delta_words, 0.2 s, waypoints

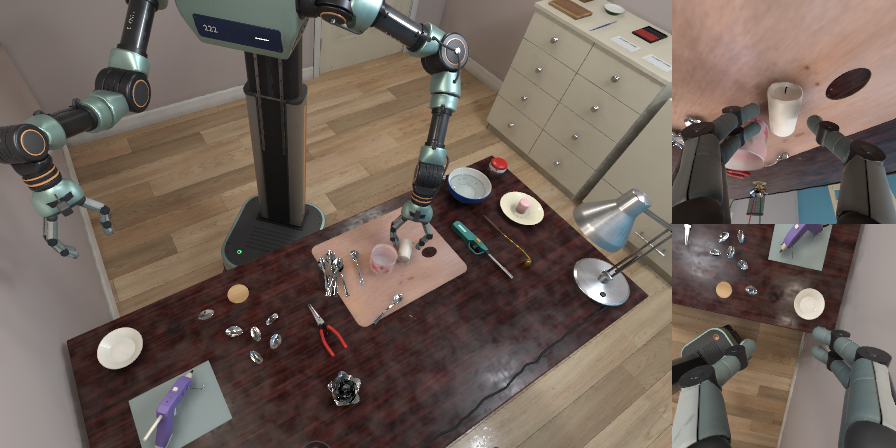R -486 767 509, 25 94 -24, -70 0 -72, 62, tips 0 -40 146, 12 39 146, -12 39 146. L 291 1026 715, -9 94 -33, 97 0 -25, 52, tips 0 34 145, 12 -34 146, -12 -34 146. Camera 1830, 5 80 60, 100 -7 0

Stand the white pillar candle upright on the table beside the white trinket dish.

R right 0 open 1t500500499i500500500m500500500 L down 18 away 1 tipaway 0 open 5t500503500i500498500m500498500
